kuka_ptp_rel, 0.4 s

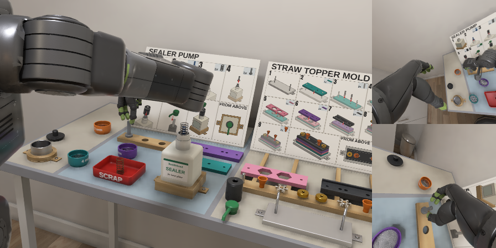R joints 68 38 -70 66 79 -51 -13, 628 -228 79, 0 0 -100, 82 57 0, 31, tips 15 24 124, 24 70 125, 6 70 125, -10 40 66, -21 39 60. L joints 103 -8 -50 68 46 -115 57, 498 -81 471, 0 0 -100, -100 0 0, 96, tips 15 12 123, 21 -106 124, 4 -106 125, -13 -107 122, -28 -104 102. Torso joints 319. Camera -523 -413 516, 93 0 -36, 2 -100 5

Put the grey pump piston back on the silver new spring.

R: PTP_REL {A1 -1.88, A2 -1.08, A3 0.17, A4 -2.22, A5 -0.02, A6 1.95, A7 -1.80}
R: GRIP(21.3)
R: SET_thumb({thumb_x 1.0, thumb_y 8.1, thumb_z -1.5})
R: SET_index({index_x 0.0, index_y -3.6, index_z -1.0})
R: SET_middle({middle_x 0.0, middle_y -2.9, middle_z -1.0})
R: SET_ring({ring_x 0.0, ring_y 0.1, ring_z -2.0})
R: SET_little({little_x -0.5, little_y 0.0, little_z -2.2})
